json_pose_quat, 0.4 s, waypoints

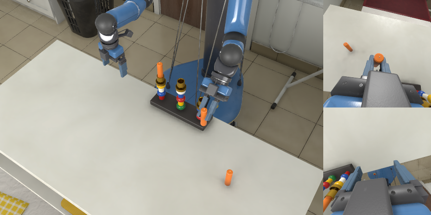R 638 2 151, 0 0 -100, 0 -100 0, 94. L 629 449 198, 70 9 -71, 13 -99 0, 21. Camera 1276 889 1217, -44 -44 -78, -67 74 -4
{"right": {"position": [0.638, 0.002, 0.151], "rotation": [0.000, 1.000, 0.000, 0.000], "gripper": 0.094}, "left": {"position": [0.629, 0.449, 0.198], "rotation": [0.023, -0.922, -0.059, -0.382], "gripper": 0.021}}

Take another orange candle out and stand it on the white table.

{"left": {"position": [0.697, 0.545, 0.101], "rotation": [0.025, -0.921, -0.059, -0.384], "gripper": 0.017}}
